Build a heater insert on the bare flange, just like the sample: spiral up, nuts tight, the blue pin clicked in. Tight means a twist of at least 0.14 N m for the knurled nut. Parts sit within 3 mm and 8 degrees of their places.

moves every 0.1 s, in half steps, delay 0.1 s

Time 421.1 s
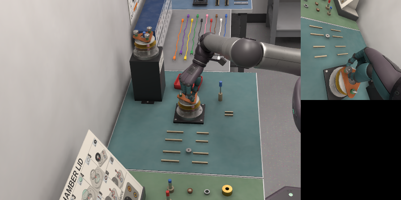C537 R523765609500600500421500439004t504533625i523560626m507545569r490542562l479541556e564681551

Ri503503500
Rt497500500i503501500
Rt497502500i504498500
Rt497503500i504497500
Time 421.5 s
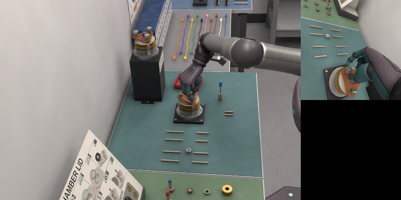C537 R523765609500600500421500439007t502531625i527563626m507545569r490542562l479541556e564681551

Rt499504500i502496500
Rt503506500i498494499
Rt507509500i495491498
Rt509510499i494490497
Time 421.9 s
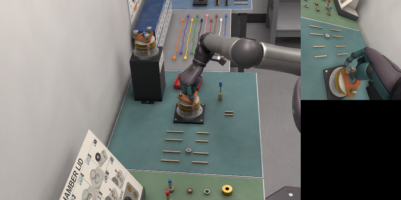C537 R523765609500600500421500439000t501536625i529557625m507545569r490542562l479541556e564681551

Rt509506500i495494498
hold
hold
hold
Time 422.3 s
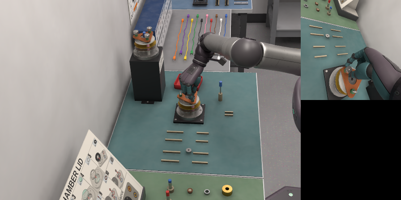C537 R523765609500600499421500439001t503535625i526558626m507545569r490542562l479541556e564681551

hold
Rt507507499
hold
Rt507507499
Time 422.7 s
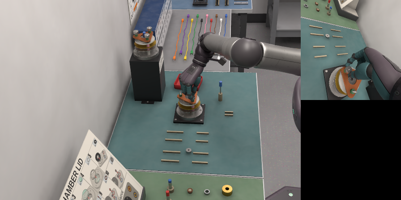C537 R523765609500600499421500439001t504535626i526558626m507545569r490542562l479541556e564681551

hold
Rt504508499
Rt500503499i501498499
Rt496499500i503502500
Rt497497500i503504500
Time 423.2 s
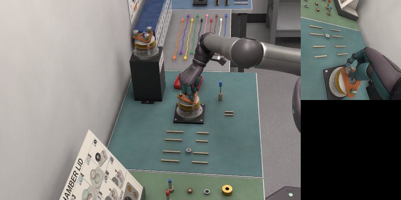C537 R523765609500600499421500439002t503535625i527558625m507545569r490542562l479541556e564681551

Rt501495500i498506500
Rt508494500i493507500
Rt512494500i489505500
Rt499500500i501500500
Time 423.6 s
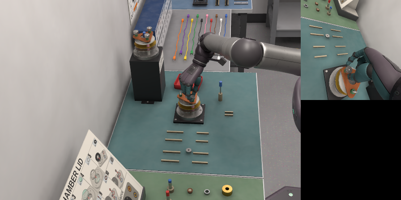C537 R523765609500600500421500439011t509529625i521566626m507545569r490542562l479541556e564681551

Rt500501500i499500500m500500502r500500501
Rt505499499i496501500m500499505r500500502l500499503
Rt508497499i492502500l500498503
Ri495501500r500500502l500499503
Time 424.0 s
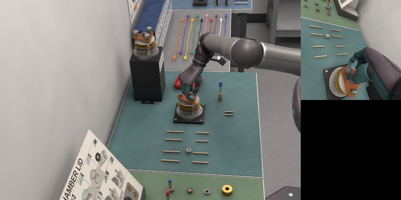C537 R523765609500600500421500439012t513528625i517567626m507544573r490542564l479540558e564681551

Rt502493500i498505500r500499501
Rt501494500i499505500
R504496501r500499501
R504492501
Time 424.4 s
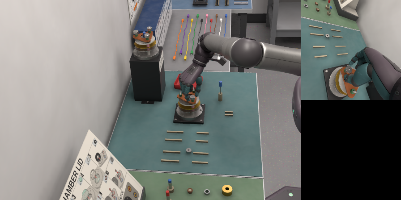C537 R523765609500600500421500439021t515522625i515572626m507544574r490541565l479539560e564681551

R504490501
hold
hold
R501498503
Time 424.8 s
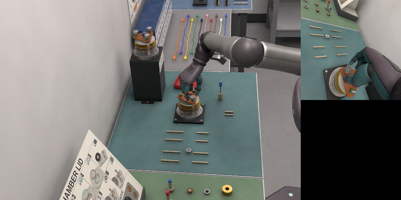C537 R523763609500600500421500439021t515521625i515572626m507544574r490540566l479539560e564681551

hold
hold
R502492501
R503484499
R502472494
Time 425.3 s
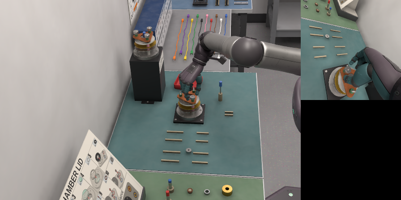C537 R523763609500600500421500439021t515521625i515572626m507544574r490540566l479539560e565680551

R500464487
R495468466e518484468
R491478443t500501500e524488451
R487492419e530492434
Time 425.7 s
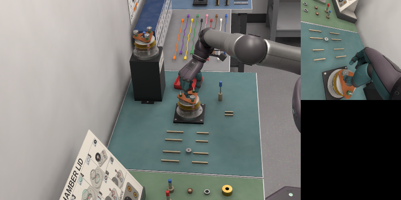C537 R522758605500600500421499439021t515521625i515572626m507544574r490540566l479539560e568677546

R484500405i500499500e537494428
R484506398e539496427
R485514396e541502430
R486526403e534508436
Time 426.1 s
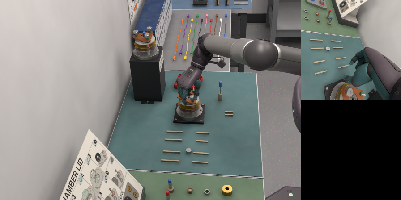C537 R519758589500600500421500439020t515522625i515571626m507544574r490540566l479539560e575676533

R487540408e529518444
R488554415e522524451
R487564419e517532453
R489568424e513534458
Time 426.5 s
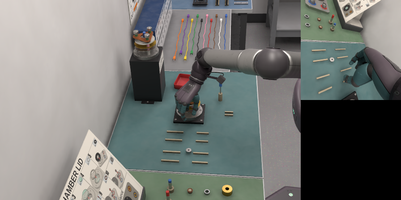C537 R516766572500600500421500439020t515522625i515571626m507544574r490540566l479539560e579680524

R489568430e511536464
R495564445e506536472
R497558463e501534481
R499550480e493530491
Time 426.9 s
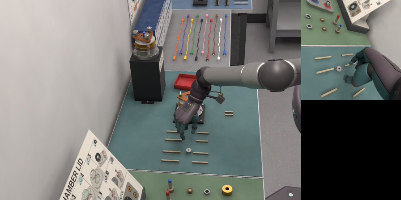C537 R514778560500600500421500439020t515522625i515571626m507544574r490540566l479539560e580686518

R500542494e491528497
R503530499
R502518501
hold
